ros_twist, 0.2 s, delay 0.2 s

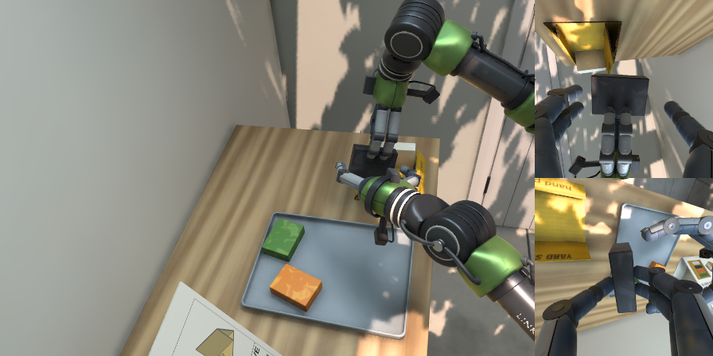R 607 48 180, -10 44 -89, -69 62 38, 19, tips 0 -18 144, 12 18 146, -12 18 146. L 579 93 171, 69 -56 -45, 71 65 28, 99, tips 0 59 145, 12 -57 147, -12 -57 147. Base. Camera 219 551 774, 59 -38 -71, -67 -73 -16

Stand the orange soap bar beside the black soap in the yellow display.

right_twist: {linear: {x: 0.028, y: -0.113, z: -0.015}, angular: {x: -0.65, y: -0.21, z: -0.24}}
right_gripper: {position: 0.005}
right_thumb: {thumb_x: 0.000, thumb_y: 0.000, thumb_z: 0.000}
right_index: {index_x: 0.000, index_y: 0.000, index_z: 0.000}
right_middle: {middle_x: 0.000, middle_y: 0.000, middle_z: 0.000}
left_twist: {linear: {x: 0.024, y: 0.202, z: -0.047}, angular: {x: 0.48, y: 0.46, z: -0.13}}
left_gripper: {position: 0.093}
left_thumb: {thumb_x: 0.000, thumb_y: 0.014, thumb_z: -0.003}
left_index: {index_x: 0.000, index_y: -0.006, index_z: -0.001}
left_middle: {middle_x: 0.000, middle_y: 0.000, middle_z: 0.000}
cmd_vel: {linear: {x: 0.000, y: 0.000}, angular: {z: 0.00}}
